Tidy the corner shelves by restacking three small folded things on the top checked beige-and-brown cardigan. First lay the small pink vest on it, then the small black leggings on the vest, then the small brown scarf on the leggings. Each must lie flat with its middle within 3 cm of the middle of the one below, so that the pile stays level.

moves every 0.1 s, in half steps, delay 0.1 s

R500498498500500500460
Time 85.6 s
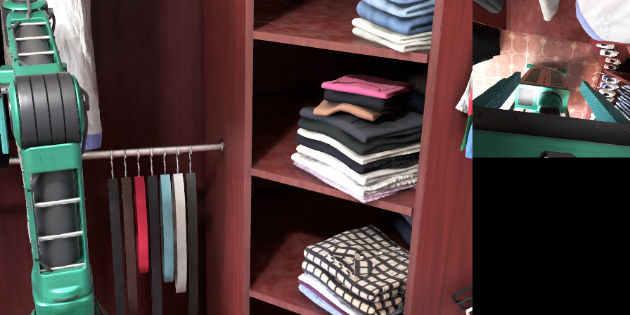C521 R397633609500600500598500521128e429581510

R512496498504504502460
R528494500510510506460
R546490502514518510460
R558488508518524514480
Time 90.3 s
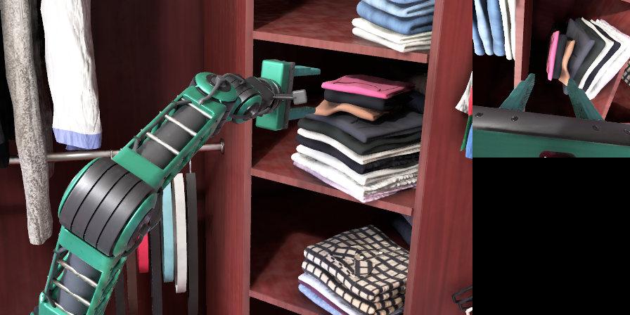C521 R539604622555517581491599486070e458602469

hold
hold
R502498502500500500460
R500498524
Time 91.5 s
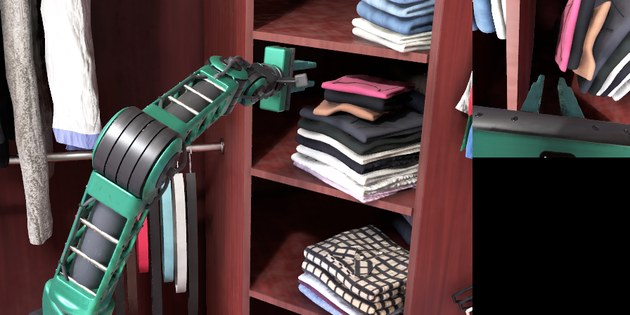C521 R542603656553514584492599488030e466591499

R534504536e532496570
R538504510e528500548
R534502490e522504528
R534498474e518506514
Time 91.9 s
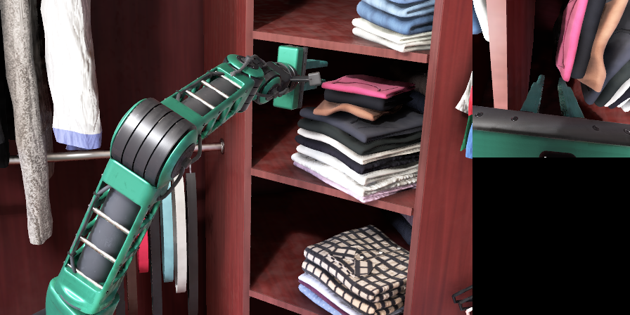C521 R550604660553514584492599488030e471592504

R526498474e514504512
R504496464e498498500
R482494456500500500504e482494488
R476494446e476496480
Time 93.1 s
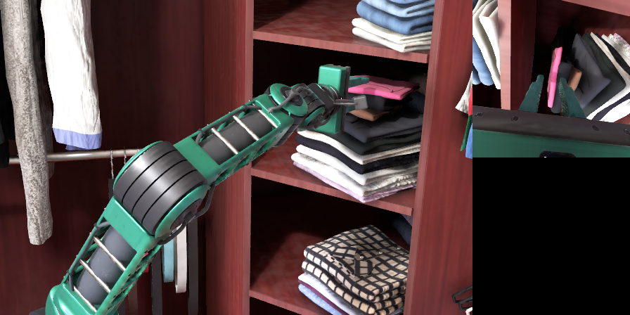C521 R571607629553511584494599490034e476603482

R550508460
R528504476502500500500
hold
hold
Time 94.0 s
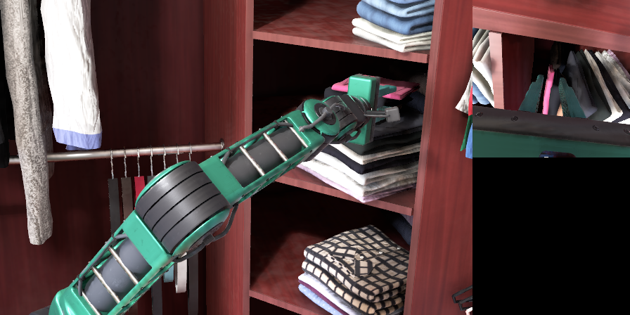C521 R581609628553510584494599491034e484608483

R526502536
R522502536
R522504534
R520502530
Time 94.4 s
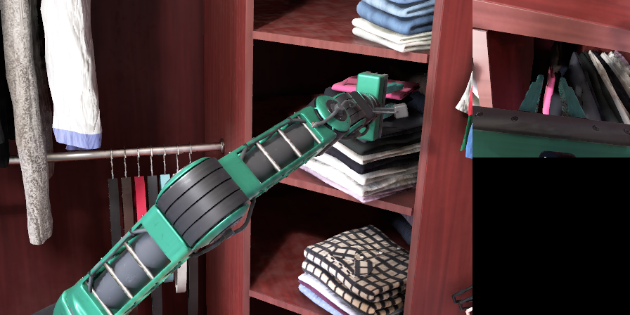C521 R586610636553510584494599491034e491609491

R512500516
hold
hold
R500500496500500500466
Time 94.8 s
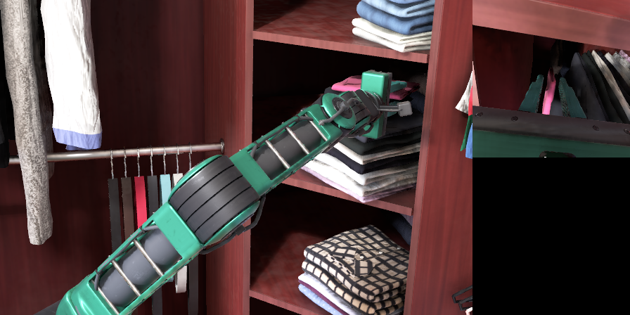C521 R588610640553510584494599491034e493610493

hold
hold
hold
hold
hold
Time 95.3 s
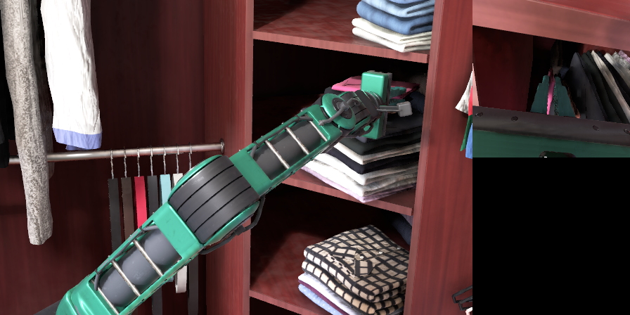C521 R588610640553510584495599491009e493610493

hold
hold
R486488474504500498500
R470478448508500494500
R454474422
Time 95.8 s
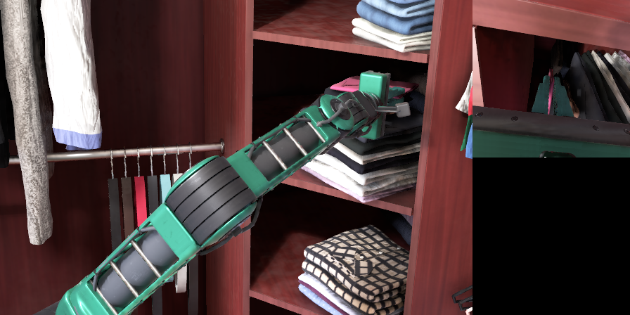C521 R585608635553507584497600493009e489609488

R444482410
R438484402
R440488400
R440490402498500502500
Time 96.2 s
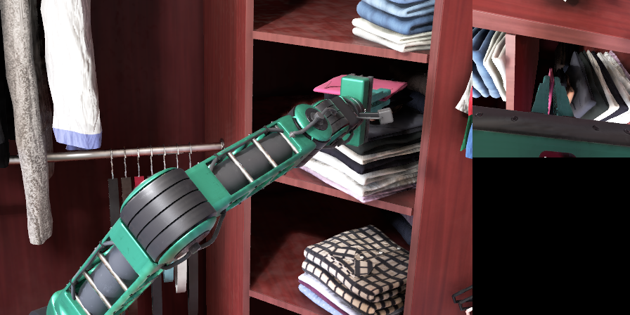C521 R572605613554506584497600494009e473608471

R434492402496500502500
R424494414494502504500
R414494428492506506500
R404502456488512508500
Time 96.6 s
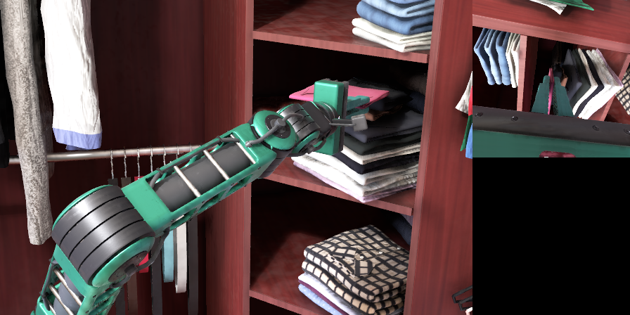C521 R557604597556511582495599490009e452608459

R398514476486516510500
R402542496482518514500
R414568506478518518500
R436594516474514520500
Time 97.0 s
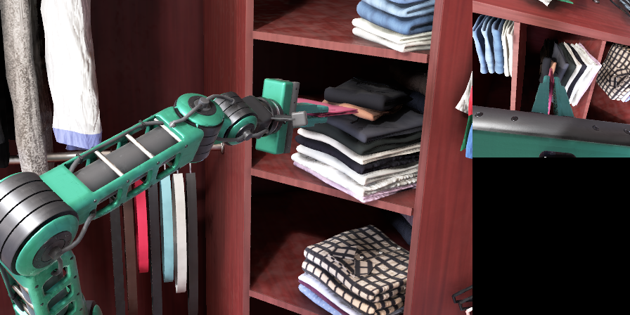C521 R537612595564526573484597479009e429602461

R458606518476510520500
R472612522478508520500
R480614522478508518500
R482614522478508518500
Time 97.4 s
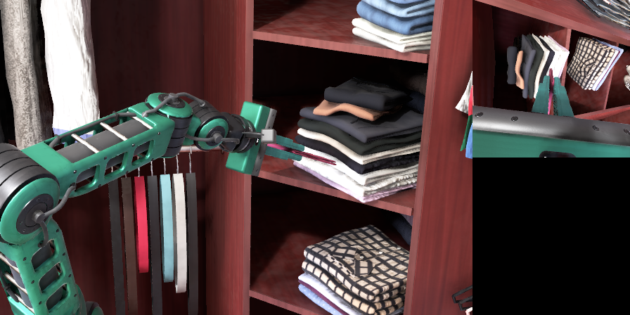C521 R530636600564546562470589465009e426595471

R484614522478508518500
R488614522480506518500
R496614522484506514500
R516608520492504508500
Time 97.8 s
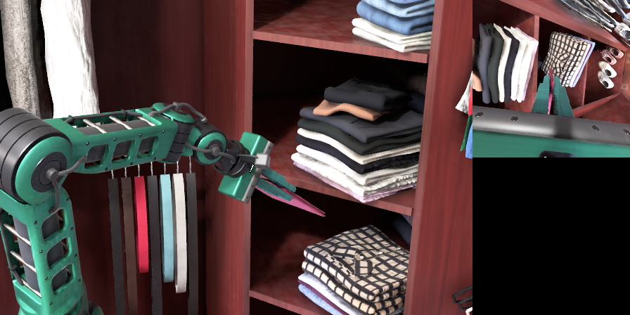C521 R527661605560562551458578454009e428587487

R536600518498502502500
R554588514506500496500
R564568512512500490500
R564550508516498486500
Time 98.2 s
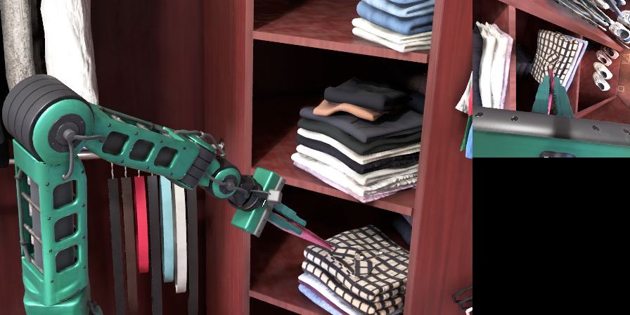C521 R539681610563558552460581458009e432581510

R560536504516498486500
R556522500516498486500
R556522502514496486500e533520698
R558526502514496486500e563538688
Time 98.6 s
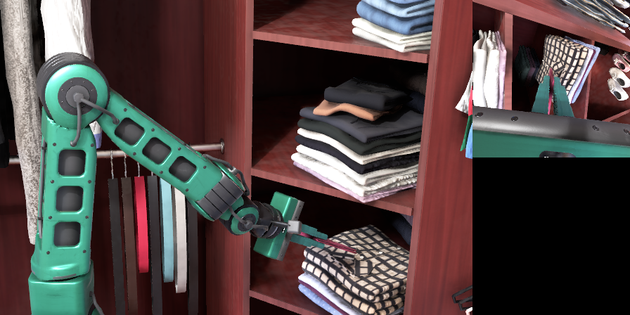C521 R549686611566547558468588465009e436581545

R564530500516498486500
R566532504518498484500
R572534510520496482500
R584542522520496482500
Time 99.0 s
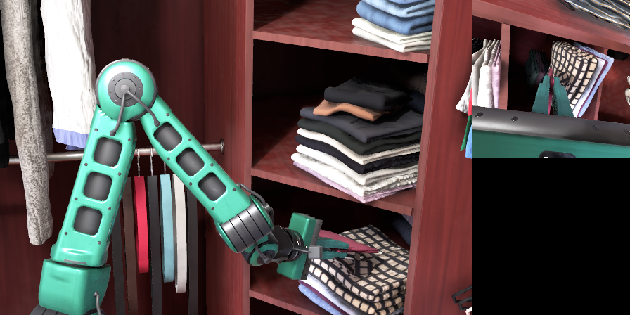C521 R565695613570531564480595477009e459593571

R590544536520496484500
R584540552518498486500
R576538562514498488500e564592580
R560532564510500490500
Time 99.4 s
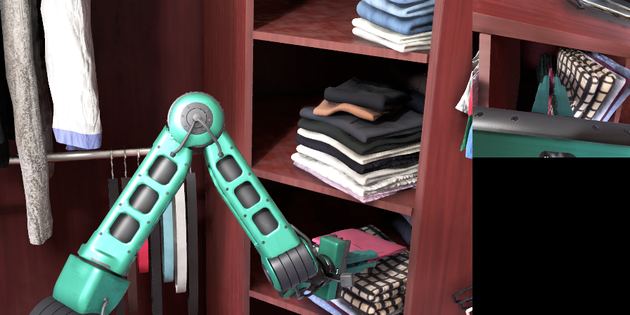C521 R580702623571518568488598486009e484613584

R544532554508500494500
R526532534504500496500
R510524512
R502512504
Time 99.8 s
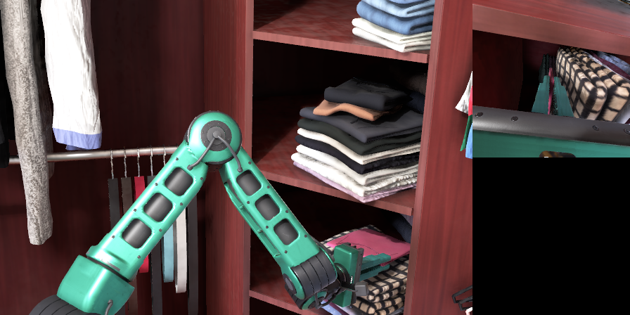C521 R587709631572514568491599489009e488622592

hold
hold
hold
R500498496502500500520
hold
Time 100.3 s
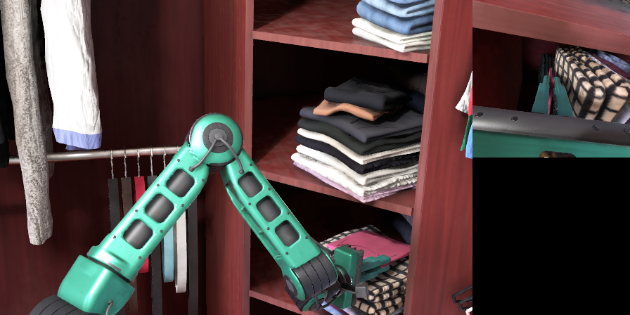C521 R587709631572514568491599489009e488623592

R500500496500500500500
hold
hold
hold
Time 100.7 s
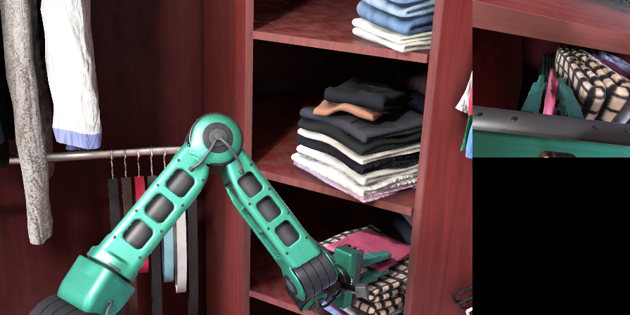C521 R587709631572514568491599489029e488623592

R498500496498500504511
R498498496492500510500
R496496496484500516500
R496494494478500522500
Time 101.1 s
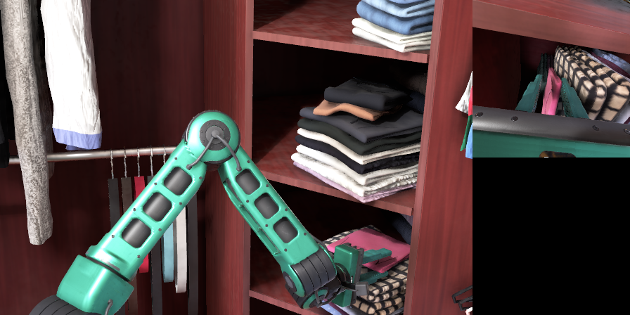C521 R586709632570522568485597484040e483617591

R494494488478502522500
R492494484482502520500
R482496478488502512500e458480508
R468496466494500506500
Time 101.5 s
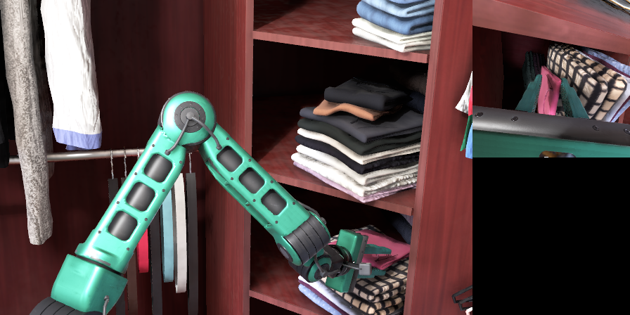C521 R585708629567538564473592473040e473609588

R456492458
R458480450
R458460450502498500500
R462432448504494500500
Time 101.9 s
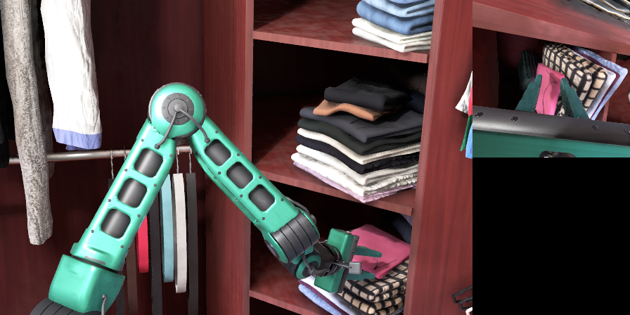C521 R575704620566540563472592471040e469602580

R466414452504492498500
R472400454504492498500e440448438
R476396464504494498506
R482394472506494498500
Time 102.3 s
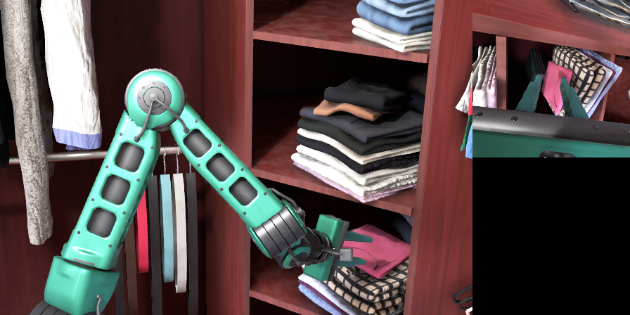C521 R569684611564537567475593473040e459590564

R486386480506492496500
R494388490506492496500
R498388496506494496500
R498386498506494496500
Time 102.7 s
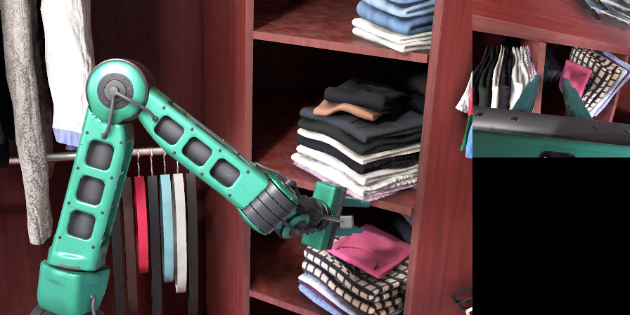C521 R566660609561533572479595475046e446583548

R498386498506494494500
R500388498506494494500
R502386500508494494500
R504386506508492494500
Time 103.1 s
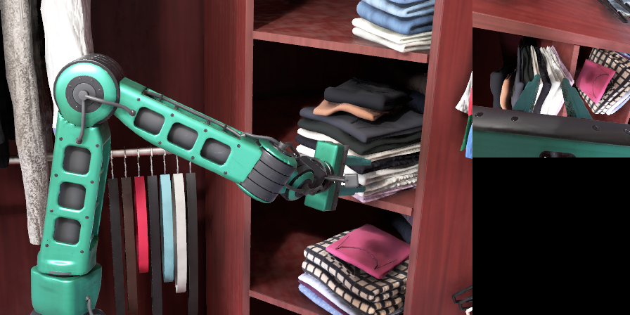C521 R566639609560528575483596478046e438580536

R510394520512492492500
R522404538516490490500
R528426550516488488500
R532452550514490490500
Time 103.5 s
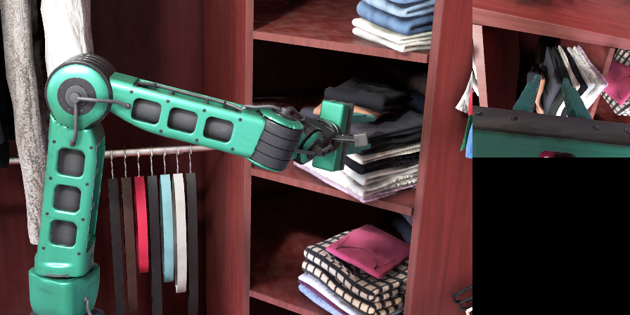C521 R569618615556518581490598485046e442581541

R524476536512494492500
R512492516
R504498500
hold
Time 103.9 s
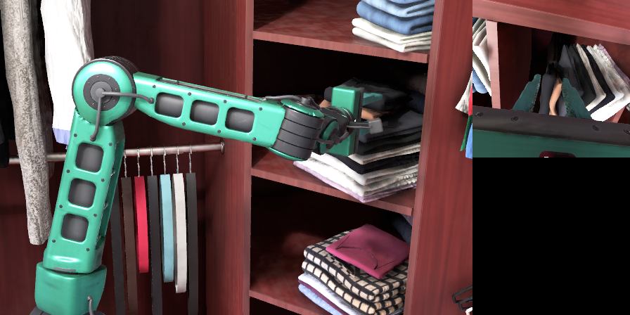C521 R572613621553511584494599491046e446583546

hold
hold
hold
R504498496e498502516
